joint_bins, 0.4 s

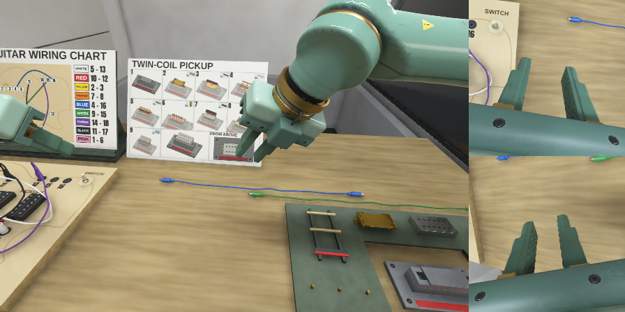R joints 130 51 -96 121 -108 82 -116, 496 -140 199, 41 30 -86, -15 -91 -39, 24. L joints 118 50 -84 108 112 -87 57, 574 174 217, 52 -29 -81, -49 -87 -1, 35. Torso joints 246. Base. Head -16 35. Camera 191 -24 417, 79 -22 -57, -27 -96 0

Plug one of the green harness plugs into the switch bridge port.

109 133 139 112 151 116 154 62 128 128 128 128 128 128 128 82 128 128 128 128 128 128
